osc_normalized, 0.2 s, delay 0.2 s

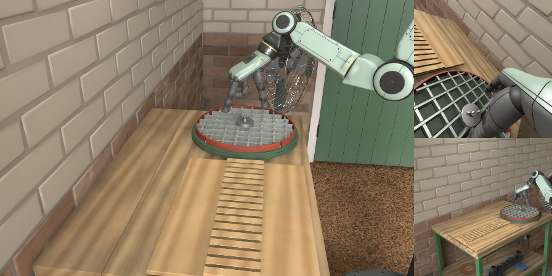R 486 -316 89, 0 0 -100, 100 7 0, 75, tips 20 -8 149, 20 119 150, 8 52 89, -13 48 79. Base. Camera 776 733 514, -14 -88 -44, -99 16 -1

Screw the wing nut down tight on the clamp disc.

[0.000, 0.000, 0.000, 0.000, 0.000, 0.000, -0.16, 0.000, 0.010, 0.002, 0.000, 0.000, 0.000, 0.000, 0.000, 0.000, 0.000, 0.000, 0.000, 0.000, 0.000, 0.000]
